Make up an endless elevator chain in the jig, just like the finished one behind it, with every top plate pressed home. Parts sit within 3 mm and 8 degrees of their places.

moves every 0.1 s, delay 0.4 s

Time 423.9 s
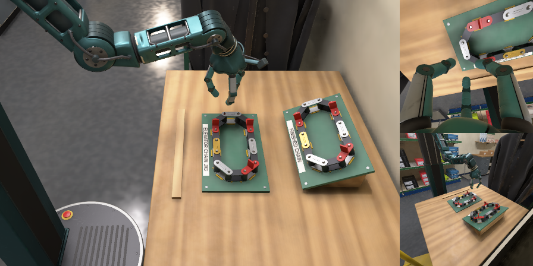C544 R519654454500600500428500431060t500458655i532518655m468518655e441602428

R483494502
R485496501
R487497501
R491498501
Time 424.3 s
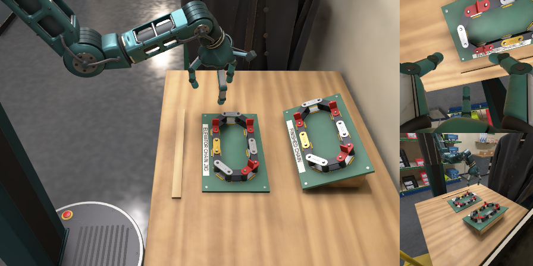C544 R510649455500600500428500431099t500441653i550529652m450529653e435605428

R494499501
hold
R499500500
hold
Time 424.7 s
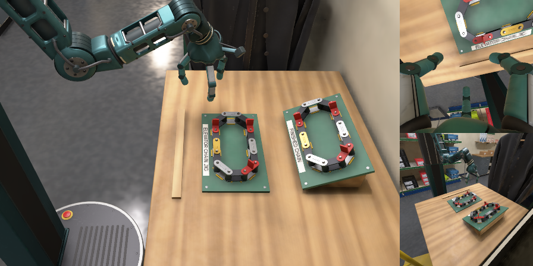C544 R504647456500600500428500431100t500441653i550529652m450529653e429608428

hold
hold
hold
hold
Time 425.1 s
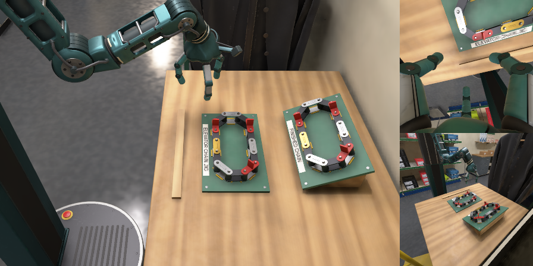C544 R502647456500600500428500431100t500441653i550529652m450529653e428608428

hold
hold
hold
hold
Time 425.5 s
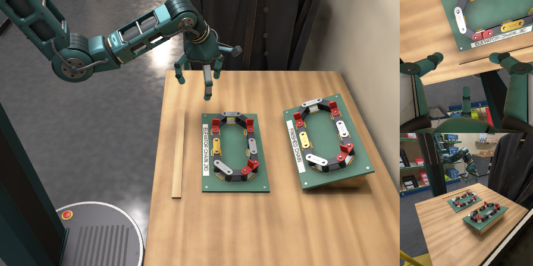C544 R502647456500600500428500431100t500441653i550529652m450529653e428608427

hold
hold
hold
hold
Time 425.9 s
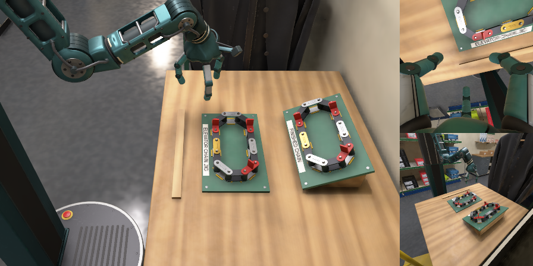C544 R502647456500600500428500431100t500441653i550529652m450529653e428608427

done
